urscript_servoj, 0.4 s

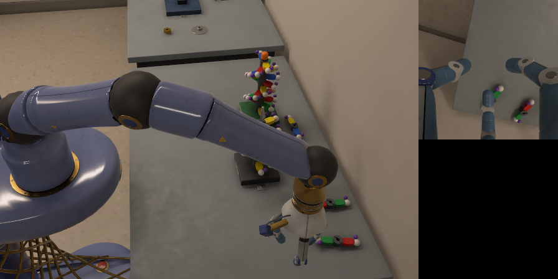R joints 36 59 21 60 -20 64 -93, 607 -263 881, 0 0 -100, 22 98 0, 52, tips 0 -34 146, 30 17 146, -29 17 146. Torso joints 536. Base. Camera 349 -727 1675, 11 72 -69, 99 -15 0
servoj([0.6224, 1.0239, 0.3639, 1.0529, -0.3498, 1.1167, -1.6177])
rq_move(162)
set_thumb([0.000, -0.034, 0.146])
set_index([0.030, 0.017, 0.146])
set_middle([-0.029, 0.017, 0.146])
set_torso([0.536])
set_base([0.000, 0.000, 0.0000])

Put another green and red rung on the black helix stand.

servoj([0.6237, 1.0229, 0.3642, 1.0544, -0.3495, 1.1163, -1.6185])
rq_move(161)
set_base([0.065, 0.032, 0.0003])
